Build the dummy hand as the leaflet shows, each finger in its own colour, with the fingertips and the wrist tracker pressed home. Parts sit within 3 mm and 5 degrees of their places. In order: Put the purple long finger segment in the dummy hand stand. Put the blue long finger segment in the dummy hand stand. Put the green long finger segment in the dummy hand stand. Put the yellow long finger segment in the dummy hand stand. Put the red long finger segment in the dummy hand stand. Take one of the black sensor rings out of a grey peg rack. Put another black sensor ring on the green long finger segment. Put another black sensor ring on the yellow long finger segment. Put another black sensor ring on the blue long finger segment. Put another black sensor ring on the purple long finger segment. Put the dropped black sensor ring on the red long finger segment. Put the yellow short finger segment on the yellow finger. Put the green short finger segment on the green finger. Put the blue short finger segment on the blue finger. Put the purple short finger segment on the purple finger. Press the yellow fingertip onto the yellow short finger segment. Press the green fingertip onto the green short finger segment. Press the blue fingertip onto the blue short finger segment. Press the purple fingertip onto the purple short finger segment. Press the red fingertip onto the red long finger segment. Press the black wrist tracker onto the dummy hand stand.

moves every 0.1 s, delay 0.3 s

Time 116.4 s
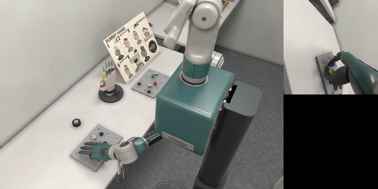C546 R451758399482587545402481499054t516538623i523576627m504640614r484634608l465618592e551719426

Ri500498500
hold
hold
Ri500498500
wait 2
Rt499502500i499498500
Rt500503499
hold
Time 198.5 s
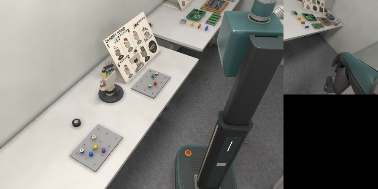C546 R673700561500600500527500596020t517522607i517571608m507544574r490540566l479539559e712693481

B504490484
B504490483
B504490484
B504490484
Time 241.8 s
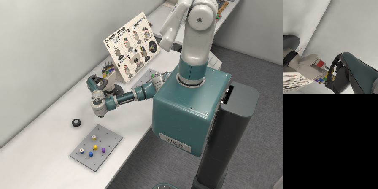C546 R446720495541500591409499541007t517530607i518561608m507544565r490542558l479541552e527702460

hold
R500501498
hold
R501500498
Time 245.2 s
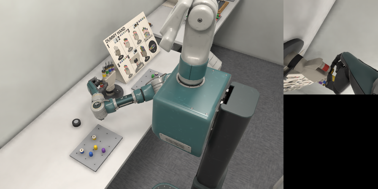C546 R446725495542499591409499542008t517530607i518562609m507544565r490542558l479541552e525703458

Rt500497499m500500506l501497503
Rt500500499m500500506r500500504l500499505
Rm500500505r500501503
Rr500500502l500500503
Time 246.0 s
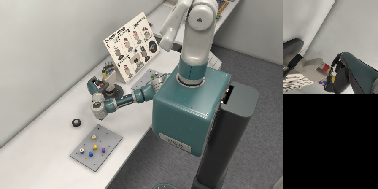C546 R446725496542499591409499542017t517524606i517570608m507543574r490541564l479539559e526703458

R499499496
R498499492
R495499486
R492499481499500500500
R491499475496499501500
R493500472492498502500
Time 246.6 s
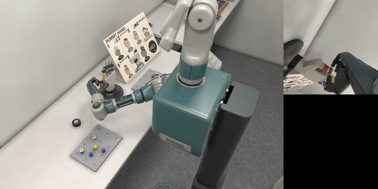C546 R446725495542499591409499542017t517524606i517569607m507543574r490540566l478539559e525704457

R496502473489497503500
R499503477487497503500
R500505479485497503500
R500505479485497504500
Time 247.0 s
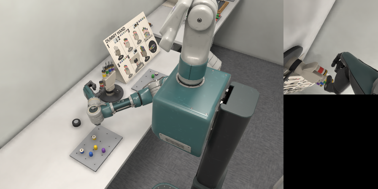C546 R443725486541503591409499541017t517524606i517569607m507543574r490540566l478539559e522705453

R500505479485497504500
R501504479485496503500e506503498
R501504480485496503500
R501504480485497504500
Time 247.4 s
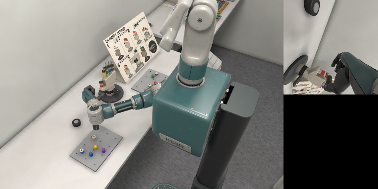C546 R442728476535526590407504536017t517524606i517569607m507543574r490540566l478539559e525708450

R500504479485497504500
R499504479485497503500
R500504480485497503500
R500504480485496503500
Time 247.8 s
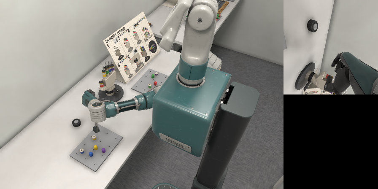C546 R442731468530545584405506530017t517524606i517569607m507543574r490540566l478539559e528709449

R500505479485496504500
R499505479485497504500
R499506480485497503500
R500506481485497503500
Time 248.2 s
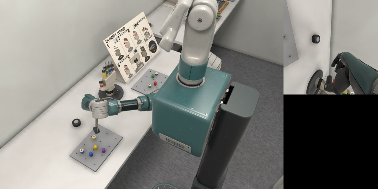C546 R441734460523564573403508524017t517524606i517569607m507543574r490540566l478539559e531711446

R500506481485496503500
R500505481485496504500e508502499
R501505480485497504500
R501505480485497503500
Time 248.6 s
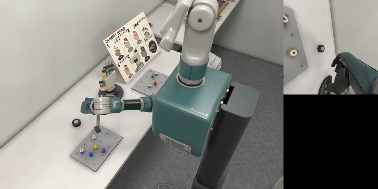C546 R441737451517580558402508517017t517524606i517569607m507543574r490540566l478539559e534713443

R501505480485497503500
R500506481485496504500
R500507481485496504500
R501508481485497503500
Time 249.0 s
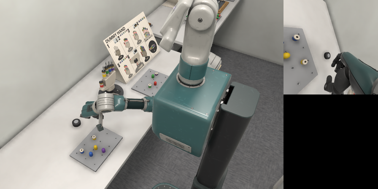C546 R441740441509593537401506510017t517524606i517569607m507543574r490540566l478539559e537714442

R501511482486497503500
R500516483487497503500
R500521488490498502500
R500522493494499502500
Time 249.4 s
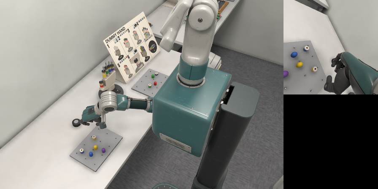C546 R440743433504598518400503504017t517524606i517569607m507543574r490540566l478539559e541716440

R500518496497499501500
R500513497
R500509498
R501507499
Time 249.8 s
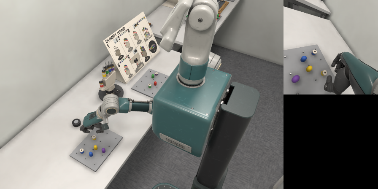C546 R440752427500600501400500500017t517524606i517569607m507543574r490540566l478539559e545717439

R501504499
hold
R500500499
hold
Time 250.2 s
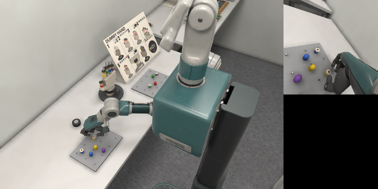C546 R440756426500600500400500500017t517524606i517569607m507543574r490540566l478539559e546717438

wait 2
R500501499
R500503499
R500505499
R500506500
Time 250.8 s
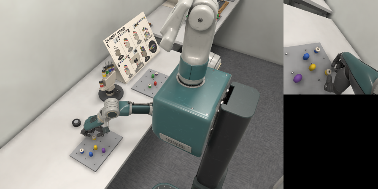C546 R440757426500600500400500500017t517524606i517569607m507543574r490540566l478539559e546717438

R500507500
R501507499
R501505499
R500503499
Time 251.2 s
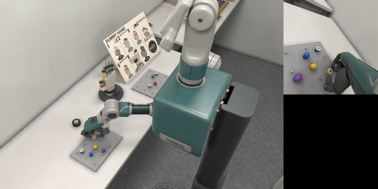C546 R440759427500600500400500500017t517524606i517569607m507543574r490540566l478539559e546717438

hold
hold
hold
Rt501505500i501495500
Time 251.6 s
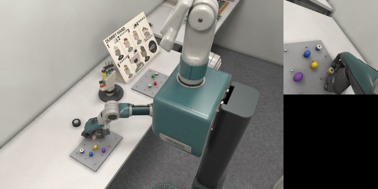C546 R440761427500600500400500500017t517524606i517569607m507543574r490540566l478539559e546717438

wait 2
Rt500502500i500495500
hold
Rt500502500i500495500
Rt500503500i500495500
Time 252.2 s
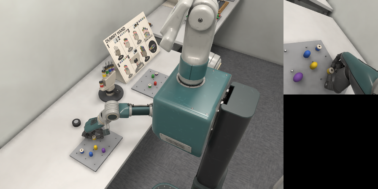C546 R440761427500600500400500500011t517528606i518565607m507543574r490540566l478539559e546717438

Rt500503500
Rt500500499i500499499
Rt501503498i501497497m500500497r500500497l501500498
hold
